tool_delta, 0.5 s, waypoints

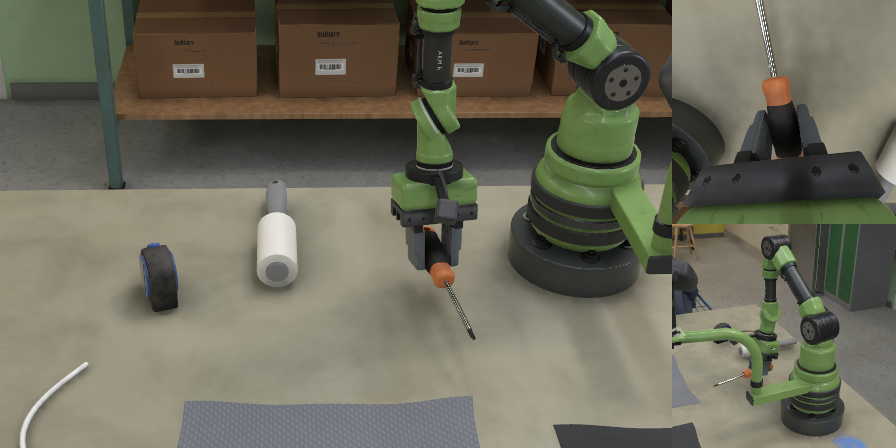R 137 693 1013, 5 98 -20, -97 0 -23, 33. Camera 756, 1 54 84, 100 -2 0

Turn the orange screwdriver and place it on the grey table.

R498499491500500500490
